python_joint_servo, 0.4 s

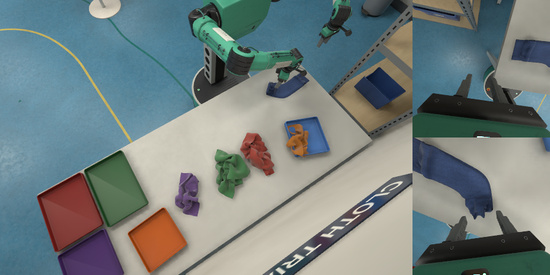R joints 108 7 -116 102 109 -67 46, 472 44 892, -7 -6 -100, 65 -76 0, 70. L joints 87 83 -85 127 91 -92 44, 419 405 942, 0 0 -100, 0 -100 0, 44. Torso joints 581. Base. Camera 919 -716 2015, -31 17 -94, 52 85 -1
right.servo_j([1.893, 0.119, -2.022, 1.787, 1.895, -1.177, 0.798])
right.gripper.move(0.070)
left.servo_j([1.515, 1.457, -1.477, 2.221, 1.589, -1.605, 0.767])
left.gripper.move(0.044)
torso.move(0.581)
base.move(0.000, 0.000, 0.000)

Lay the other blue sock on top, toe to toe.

right.servo_j([1.905, 0.140, -2.039, 1.853, 1.816, -1.108, 0.863])
right.gripper.move(0.064)
left.servo_j([1.515, 1.457, -1.477, 2.222, 1.589, -1.606, 0.768])
